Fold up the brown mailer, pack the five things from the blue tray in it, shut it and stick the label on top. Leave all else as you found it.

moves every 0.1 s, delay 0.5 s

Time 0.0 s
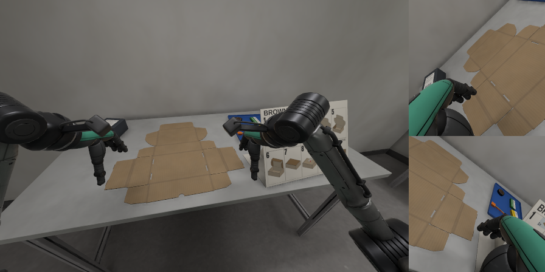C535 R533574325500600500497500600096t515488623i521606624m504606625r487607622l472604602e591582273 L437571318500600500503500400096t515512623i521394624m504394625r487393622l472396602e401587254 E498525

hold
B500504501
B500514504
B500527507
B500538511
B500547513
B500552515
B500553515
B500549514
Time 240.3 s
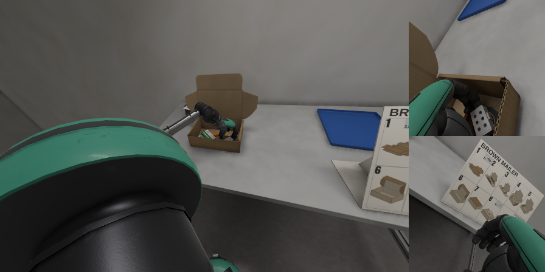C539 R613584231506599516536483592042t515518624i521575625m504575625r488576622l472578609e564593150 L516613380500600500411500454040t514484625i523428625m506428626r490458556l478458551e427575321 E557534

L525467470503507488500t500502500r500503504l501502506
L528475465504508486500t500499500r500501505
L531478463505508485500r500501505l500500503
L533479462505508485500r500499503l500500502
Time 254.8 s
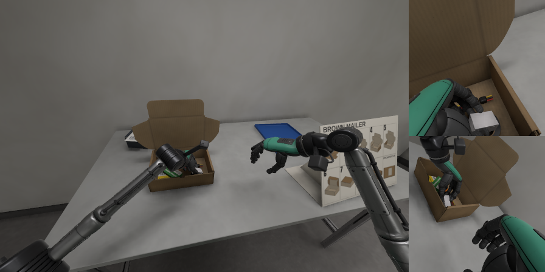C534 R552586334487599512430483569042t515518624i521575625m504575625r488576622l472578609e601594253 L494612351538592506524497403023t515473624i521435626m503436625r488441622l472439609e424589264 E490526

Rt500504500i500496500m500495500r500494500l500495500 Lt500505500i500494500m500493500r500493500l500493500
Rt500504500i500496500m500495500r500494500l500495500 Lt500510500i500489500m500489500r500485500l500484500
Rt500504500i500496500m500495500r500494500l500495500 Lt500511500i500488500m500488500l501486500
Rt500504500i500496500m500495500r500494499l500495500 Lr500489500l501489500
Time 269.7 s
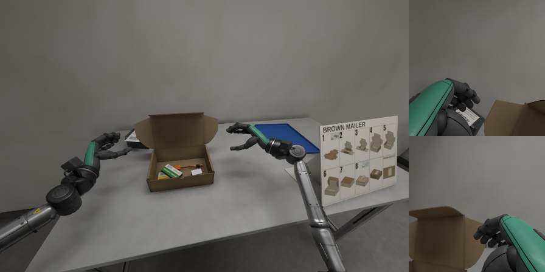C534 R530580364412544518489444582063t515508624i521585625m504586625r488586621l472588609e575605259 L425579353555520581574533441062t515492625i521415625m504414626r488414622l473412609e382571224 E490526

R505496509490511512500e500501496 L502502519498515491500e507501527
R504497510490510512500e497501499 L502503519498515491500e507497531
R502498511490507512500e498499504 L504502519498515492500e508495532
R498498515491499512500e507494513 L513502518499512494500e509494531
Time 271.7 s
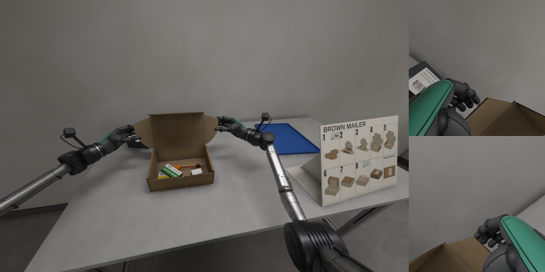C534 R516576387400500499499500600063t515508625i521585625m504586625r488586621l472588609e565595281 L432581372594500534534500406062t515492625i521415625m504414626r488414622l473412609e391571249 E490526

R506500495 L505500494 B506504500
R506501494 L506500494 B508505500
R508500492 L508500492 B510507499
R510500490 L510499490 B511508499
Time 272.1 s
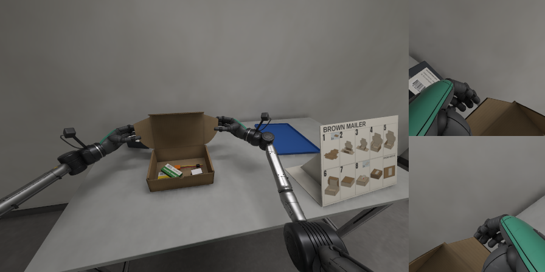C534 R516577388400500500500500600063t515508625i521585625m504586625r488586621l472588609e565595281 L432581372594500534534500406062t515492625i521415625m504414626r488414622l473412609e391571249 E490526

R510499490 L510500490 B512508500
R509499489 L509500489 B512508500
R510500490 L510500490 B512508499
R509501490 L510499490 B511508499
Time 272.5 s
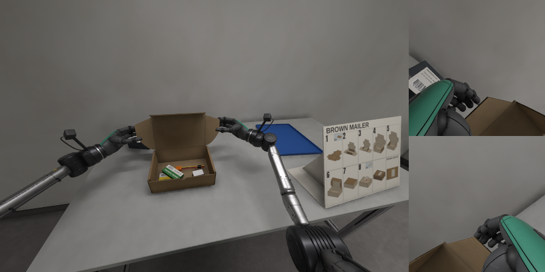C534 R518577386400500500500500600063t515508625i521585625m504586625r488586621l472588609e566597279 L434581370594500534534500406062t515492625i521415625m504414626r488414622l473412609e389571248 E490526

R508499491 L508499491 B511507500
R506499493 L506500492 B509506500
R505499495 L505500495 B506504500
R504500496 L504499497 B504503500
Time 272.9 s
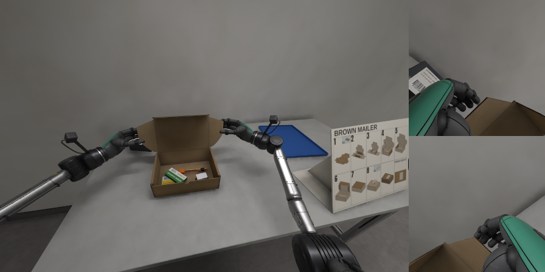C534 R522576381400500500500500600063t515508625i521585625m504586625r488586621l472588609e569599275 L438581366594500534534500406062t515492625i521415625m504414626r488414622l473412609e388572244 E490526

L503498497500500500500
hold
hold
hold
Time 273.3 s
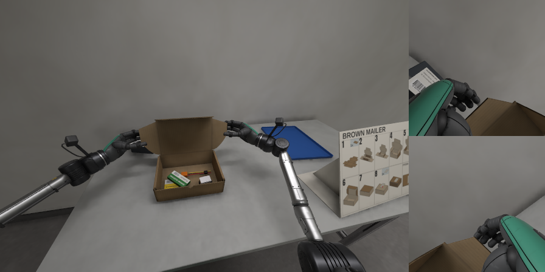C534 R525577378400500500500500600063t515508624i521585625m504586625r488586621l472588609e571600272 L441581362594500534534500406062t515492625i521415625m504414626r488414622l473412609e387573241 E490526

hold
R497499505t500504500i500496500m500497500r500497500l500497500 L499493506t500497500i500504500m500504500r500503500l500504500
R495499509500499500500t500505500i500495500m500495500r500495500l500496500 L498487511501499500500t500496500i500506500m500505500r500505500l500505500
R496500507t500505500i500495500r500495500l500496500 L499489509t500496500m500505500l500505500e499491508
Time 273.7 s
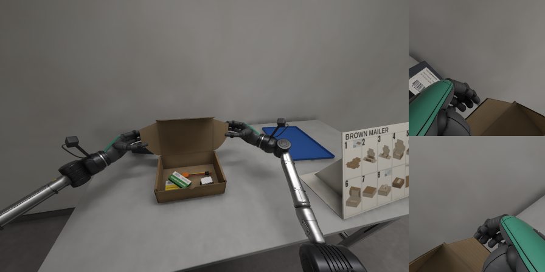C534 R526577377400500500500500600063t515508625i521585625m504586625r488586621l472588609e572601271 L443581361594500534534500406062t515492625i521415625m504414626r488414622l473412609e387573240 E490526

Rt500504500i500495500m500495500r500495500l500496500 Lt500496500i500505500m500505500r500505500l500505500e498494504
Rt500504500i500495500m500495500r500495500l500496500 Lt500496500i500505500m500505500r500505500l500505500
Rt500504500i500495500m500495500r500495500l500496500 Lt500496500i500505500m500505500r500505500l500505500
Rt500504500i500495500m500495500r500495500l500496500 Lt500496500i500504500m500505500r500505500l500505500
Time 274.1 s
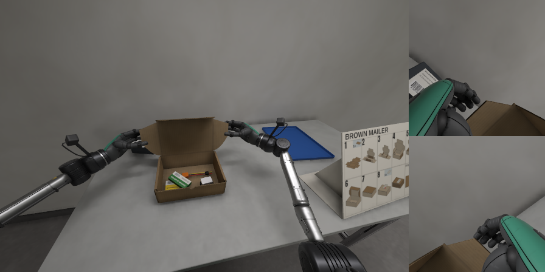C534 R526576378400500499499500600059t515510625i521583625m504584625r488585621l472586610e571600272 L442578363594500535535500406059t515491625i521417625m504416626r488415622l473414609e387572241 E490526

Rt500504500i500495500m500495500r500495500l500496500 Lt500496500i500504500m500506500r500505500l500505500
Rt500504500i500495500m500495500r500495500l500496500 Lt500495500i500504500m500506500r500505500l500505500
Rt500504500i500495500m500495500r500495500l500496500 Lt500495500i500504500m500506500r500505500l500505500
Rt500505500i500495500m500495500r500495500l500496500 Lt500495500i500504500m500506500r500505500l500505500
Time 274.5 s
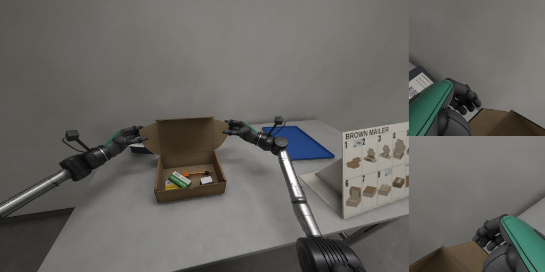C534 R525576379400500499499500600047t515515625i521577625m504578625r488578622l472580610e571599273 L442577364594500535535500406047t515486625i521424625m504423626r488422622l473421609e387570243 E490526

Rt500505500i500495500m500495500r500495500l500496500 Lt500495500i500504500m500506500r500505500l500505500
Rt500505500i500495500m500495500r500495500l500495500 Lt500495500i500504500m500506500r500505500l500505500
Rt500505500i500495500m500495500r500495500l500495500 L500499500t500495500i500504500m500506500r500505500l500505500
Rt500505500i500495500m500495500r500495500l500495500 Lt500495500i500504501m500506500r500505500l500505500
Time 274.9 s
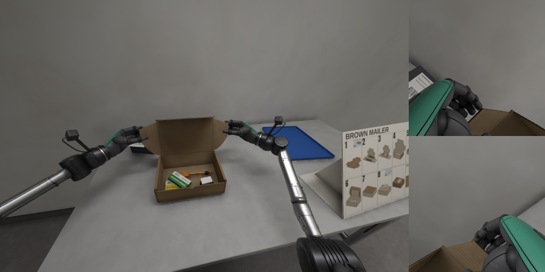C534 R525576379400500499499500600037t515519625i521571625m504571625r488572622l472575610e571599273 L442577364594500535535500406036t515481625i521429625m504430626r488428622l473427609e387570243 E490526

Rt500505500i500495500m500495500r500495500l500494500 Lt500494499i500504500m500506499r500505500l500505500
Rt500505500i500495500m500495500r500495500l500494500 Lt500494500i500505500m500506500r500505500l500505500
Rt500505500i500494500m500495500r500495500l501494500 Li500507500m500505500r500505500l500505500
Rt500505500i500496500m500495500r500495500l501494500 L500499499t499496500m500505500r500505500l500505500
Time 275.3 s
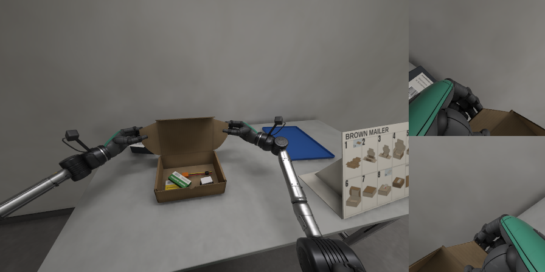C534 R525576379400500499499500600025t515525625i521564625m504565625r488566622l472570610e571599273 L442577364594500535535500406024t515475625i521434625m504437626r488434622l472433609e387570243 E490526

Rt500506500i500500499m500495500r500495500l500494500 Lt499495500i500506500m500504500r500505500l500505500
Rt500506500m500495500r500495500l500494500 Lt500495500i500507500r500505500l500505500
Rt500506500i500502500m500495500r500495500l500495500 L501500499t500495500r500505500
Rt500506500r500497500 Lt500497499i500503499m500501499r500506500l500504500
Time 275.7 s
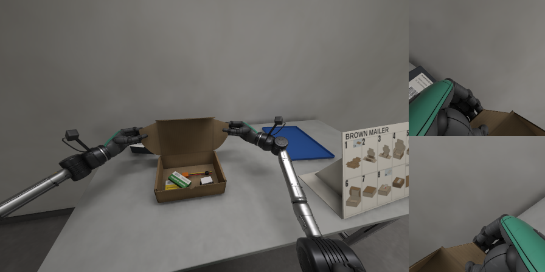C534 R525576379400500499499500600013t515531625i521559626m504559625r488559622l472563610e571599273 L442577364594500535535500406011t516468624i521439626m504445626r488440622l472440609e387570243 E490526

Rt500503499i500499500m500499499 Lt501493497i499504497m500503498r500506500l500505500
Rt501508497i500496499m500498498 Lt501488496i499506497m500504498
Rt501512495i499494498m500496498 Lt501486495
R500499498500502497500t501510496m500496498r500499500 L500499499499498502500t501489497r500502499
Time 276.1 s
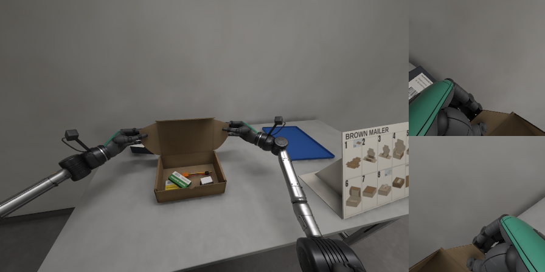C534 R525576379400500499499500600003t515538625i521558625m504553626r488553622l472555610e571599273 L442577364594500535535500406001t515464625i521446627m504449626r488447622l472446609e387570243 E490526

R501498495499506493500m500495498r500497499l500498500 L501498496497494506500t500491497
R501497492499511490500t500507498i500496499 L502496492496490509500
R501496490499513488500i500497499 L503495490495487511500t500492498i500505498
R498496487499515489500t500507498 L505495489494485510500e492490490
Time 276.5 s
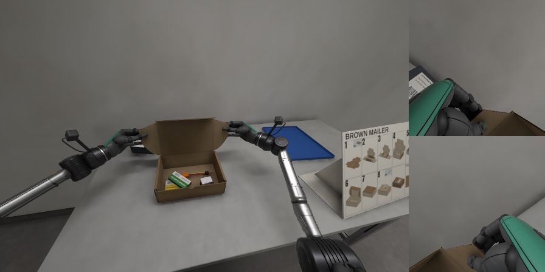C534 R525576379400500499499500600000t515540624i521557625m504553626r488551622l472553610e571599273 L442577364594500535535500406000t515462624i521447626m504450625r488452622l472451609e387570243 E490526

R495496484498517491500 L510496486495483508500t500493498e498504490
R492496481498518493500 L514498484495483506500
R489494480498518494500t500506498 L517495484497482505500
R486495481498518495500 L521495486496482504500t500494498
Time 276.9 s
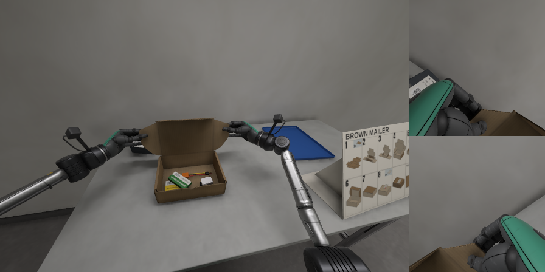C534 R525576377401511510510500600000t515540624i520556625m504553626r487551622l472552610e574601270 L443576362589510545545500411000t515462624i521447626m504450625r487452622l472452609e384566240 E490526

R483497484497518495500e472509486 L523495490496482503500
R480498487496517495500e479504492 L524496494495482503500
R479498489495517495500e483502499 L525497496494483504500
R480498490495516495500e486500507 L523498497493485504500
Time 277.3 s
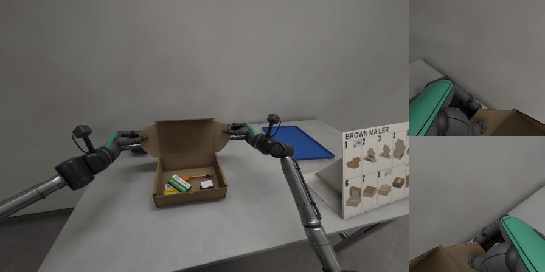C534 R524575371409524534535500594000t515541624i520556625m504553626r487551622l472552610e575605260 L445575357573524564566500425000t515461624i521447626m504449625r487452622l472452609e382565236 E490526

R484498494494513494500e491498514 L519499499493488503500
R488499497495508495500e495496514 L514499501494492502500
R492500499497503498500e497497508
L506501501499501500500
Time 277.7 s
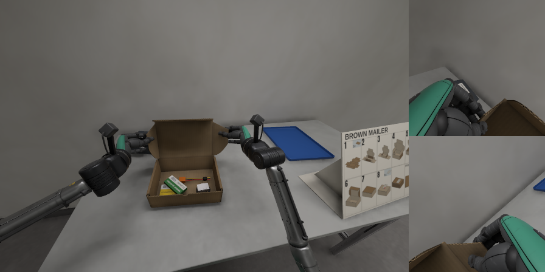C534 R519574366423533555558500581000t515541624i520557625m504553626r487551622l472551610e565609254 L452574354551532580584500446002t516464625i521446626m504449626r488454621l472452609e387571243 E490526

Rt499506498i500496499 Lt499491497i499507498
hold
Rt500503499i500498500m500497499r501500500 Lt499496499i500503499m500503499
Rt501500500i500499500m500499500r500499500 L505501501t500501500i501500500m500501500
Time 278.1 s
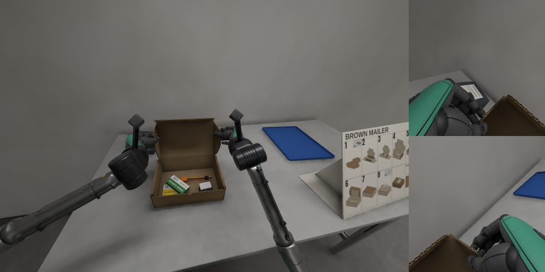C534 R515574364437542565572499570001t515540624i520558625m504555626r487549621l472551610e561609257 L456574353535542584592500462004t515464625i522445626m503447626r488454621l472452609e397575254 E490526

Rt500499500i500501500m500501500r500501500l500501500 Lt500501500i500499500m500499500r500499500l500499500
Rt500498500i500501500m500502500r500502500l500502500 Lt500501500i500499500m500498500r500498500l500498500
Rt500498500i500502500m500502500r500503500l500503500 Lt500501499i500499499m500498499r500497500l500497500
Rt500497500i500502500m500502500r500503500l500504500 Lt500502499i500498499m500497499r500496500l500496500
Rt500491500i500508499m500511500r500513500l500509500 Lt500507500i499493499m500490499r500488500l500487500
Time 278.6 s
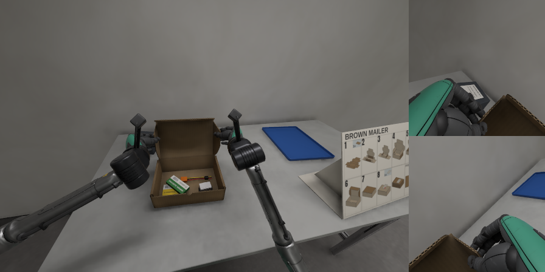C534 R515574364437542566572499569001t515540624i520558625m504555626r487549621l472551610e561608258 L456574353534542584592501462004t515464625i521444626m503447626r488454621l472452609e397575255 E490526

Rt500486500i500513499m501512499r500518500l499517500 Lt500512500i499488498m501486499r500484501l500481500
Rt500483500i500520498m501516498r500520500l500520500 Lt500515500i499482498m501483500r500481501l499480500
Rt500484500i500521498m502518497r500512500l500519500 Lt500515500i499480498m501487500r500482500l500482500
Ri501513499m501517496r500510500l501512499 Lt500508500i499484498m500490500l501488500
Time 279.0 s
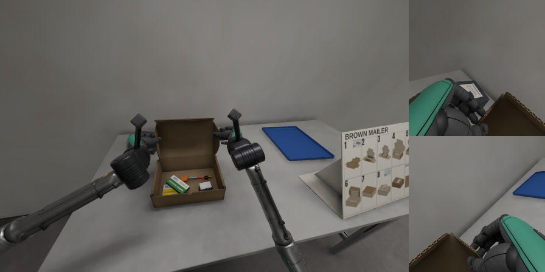C534 R515573364436542565571500570006t515538624i520561626m503558627r488552622l472553610e561608258 L457574353535542584592500461009t515466625i522441627m503444627r488452621l472450609e397576255 E490526

Ri501500501m500508499r500506500 Li500496500r500493499l501492500
Ri500493501m499498501r500505500 Li501504502m500497500r500495500
Ri500492501m499494502r500501500l500501500 Li501507502r500496500
R505498496500498499500e512499501 L496497496499503501500m500500499r500498500
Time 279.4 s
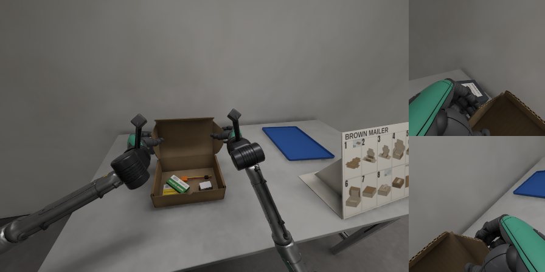C534 R514574364436542565571500570034t515525625i520576625m504571626r487570622l472570610e561608258 L457574353536542583592500460034t515478624i521428625m504430625r488435622l472431610e398576255 E490526

R513494489499493496500m500497501e528496501 L489494489498508503500
R520491482498489494500i500499500e537494500 L481490482497512505500i500502500m500501500
R523488478497486493500e540492497 L477488477496514506500
R521490481497484493500 L479490480495516507500
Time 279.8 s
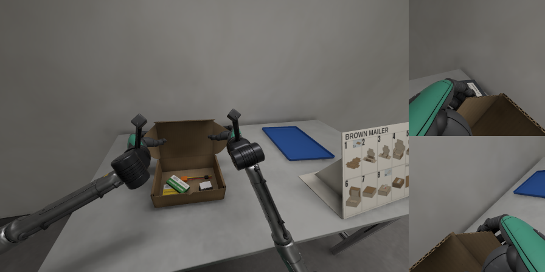C534 R514574364436542564571500571055t515515624i521584625m504585624r487580622l472581609e561608258 L457574353536542583592500460053t515486624i521416624m504420626r487422622l472418610e398576255 E490526

R517493489497484492500i500499500 L483494487495517507500
R513498497497484492500 L487499495494517506500
R510501502498484492500 L489502501494517506500
R508503505498484493500 L490503503495517507500
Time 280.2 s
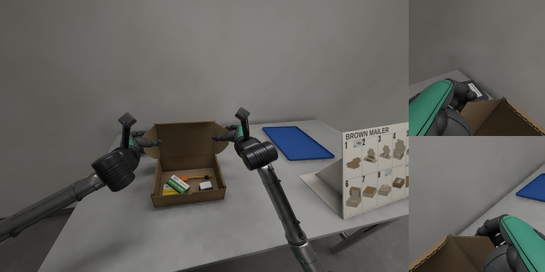C534 R519572360433546558565498576051t515514624i521580625m504580625r487580622l472582609e570607258 L453572349543546578587502451051t515486624i521420625m504420625r487420622l472418610e390571248 E490526

R508503505497484493500 L490503503496516507500
R509502504497485492500 L491503503495516506500
R508503504497485492500 L491503503495516506500
R508503505497484493500 L491503503495517507500
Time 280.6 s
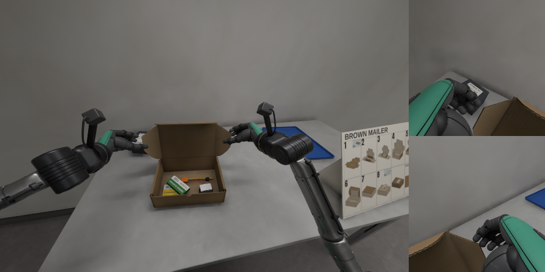C534 R526570354427556540545495589050t515514624i521580625m504579625r487580622l472582609e584602259 L447570343555556563573506432050t515486624i521421625m504421625r487420622l472418610e380560236 E490526

R507502506497484493500 L491503503495517507500
R508502506498485492500 L492503503495516507500
R508503505498485492500 L492503503495516507500
R507503505497485493500 L492503503495517506500
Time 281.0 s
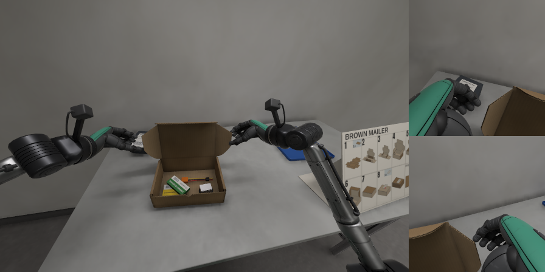C534 R529572355427566520522495597050t515514624i521579625m504579625r487580622l472582609e592596263 L443572343562565544553506416050t515486624i521421625m504421625r487420622l472418610e377554232 E490526

R506503505497485493500 L493503503495517506500e504498514
R504503506498484492500 L495504504495517507500
R500503508498484492500 L497503507496516507500
R493502512497485493500 L503502513496516507500
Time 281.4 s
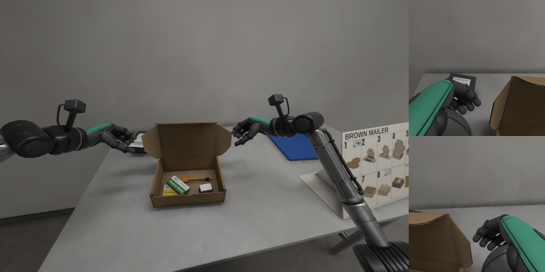C534 R533573356433574501499498600050t515514624i521579625m504579625r487580622l472582609e596589269 L439574344563574524531504405050t515486624i521421625m504421625r487420622l472418610e377552234 E490526

R485502515497485493500 L510502519495517507500
R480501517498485492500 L515502522495517507500
R478501518498485492500e477476530 L516502524495516507500
R478501518498485492500 L516501524496516507500
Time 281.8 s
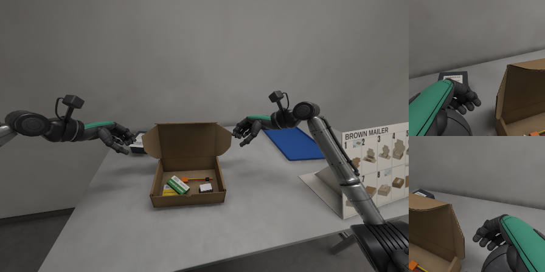C534 R535575358443580484476503597050t515514624i521579625m504579625r487580622l472582609e597583277 L436576345559581502507498400050t515486624i521421625m504421625r487420622l472418610e379551240 E490526

R478502518498485492500 L516500523496516507500
R479503516498486493500 L515501521496515506500
R482502514499488494500 L513501519496513505500
R488501510500492496500t500501500 L509501513498508504500
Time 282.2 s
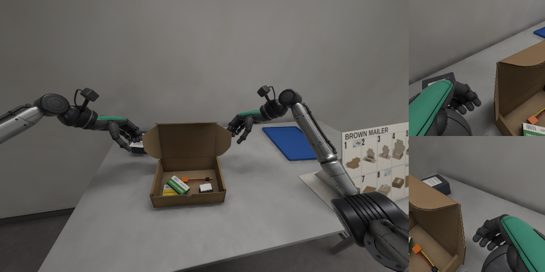C534 R531576363458585469455510589050t515514624i521579625m504579625r487580622l472582609e589575289 L439577351549585483483490402050t515486624i521421625m504421625r487420622l472418610e387552256 E490526

R495499504500497498500 L505500505500503503500
R499499500
L499499499500500500500
hold
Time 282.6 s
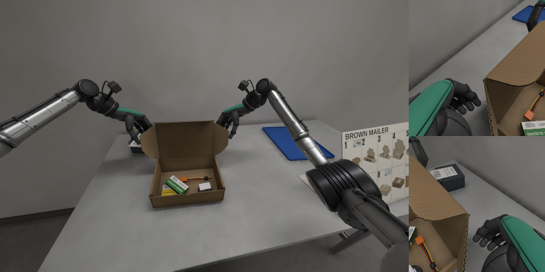C534 R522577370476587457438520576051t515514624i521579625m504579625r487580622l472582609e576564301 L446577360535587467461481410050t515486624i521421625m504421625r487420622l472418610e403548273 E490526

hold
hold
R492497492503502500500 L510497495504498501500
R483494484506505500500 L521494489507497501500
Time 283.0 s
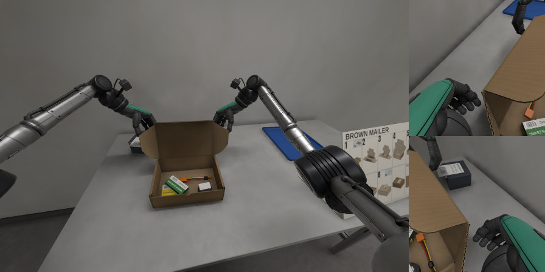C534 R519578373482588455433523571050t515514625i521579625m504579625r487580622l472582609e570559304 L448578363529588462455478413050t515486624i521421625m504421625r487420622l472418610e411545279 E490526

R478493479508503501500 L525494485508499501500
R479495478508500503500t501500500 L524495485509501499500e482505487
R486499479508499507500 L517498484510502494500
R494502479508498512500t503501500 L508501481511502489500
